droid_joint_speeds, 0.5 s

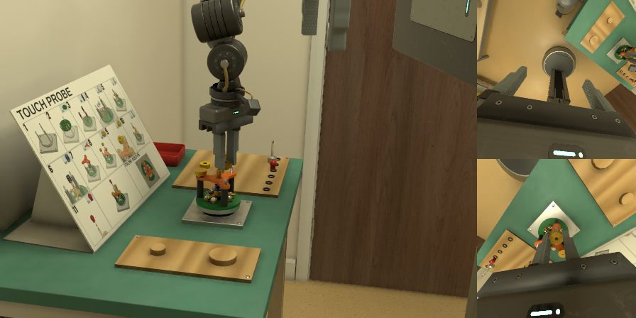R joints 84 40 -114 115 -67 -16 -145, 420 -272 129, -1 0 -100, 79 61 -1, 24. L joints 128 22 -96 132 -71 31 -156, 365 128 452, 0 0 -100, 0 -100 0, 110. Torso joints 928. Camera 638 967 592, -18 -92 -34, -98 18 3

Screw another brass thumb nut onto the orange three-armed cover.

[-0.09, -0.02, -0.02, -0.09, 0.07, -0.06, -0.08, 0.85, 0.00, 0.00, 0.00, 0.00, 0.00, 0.00, 0.00, 0.00, 0.000]
